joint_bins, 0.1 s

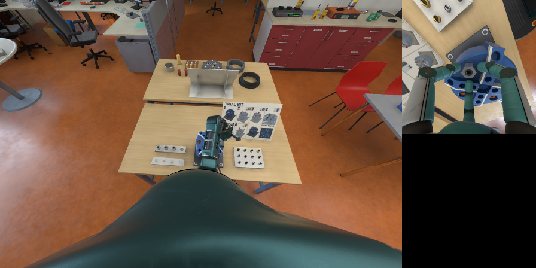R joints 15 21 83 -33 -81 -124, 502 -177 207, 0 0 -100, -29 96 0, 39, tips 0 -28 152, 24 14 153, -24 14 152. Torso joints 842. Camera 98 -6 963, 53 -5 -85, -9 -100 0

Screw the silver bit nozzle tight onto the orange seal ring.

130 125 132 135 135 112 67 128 128 128 128 128 128 128 128 128 128
